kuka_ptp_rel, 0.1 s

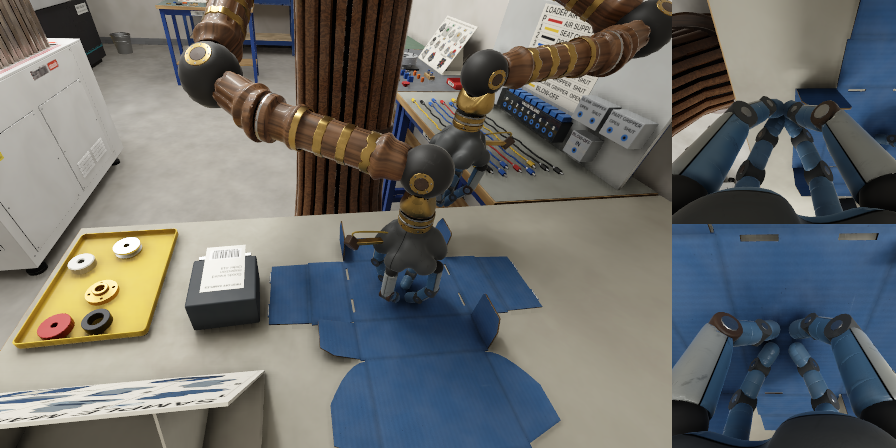R joints 20 56 -90 80 57 -82 -73, 671 25 20, 1 4 -100, -70 71 2, 23, tips 0 -20 177, 21 1 177, 0 22 178, -22 0 179. L joints 55 72 -115 128 60 -83 -56, 469 169 108, 1 0 -100, 71 71 0, 1, tips 0 10 180, 12 0 181, 0 -10 180, -12 0 180. Torso joints 500. Base. Camera 1075 -183 549, -76 12 -64, 11 99 6

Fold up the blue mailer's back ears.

R: GRIP(25.9)
L: PTP_REL {A1 0.05, A2 0.04, A3 0.01, A4 0.08, A5 0.02, A6 -0.01, A7 0.01}
L: GRIP(0.0)
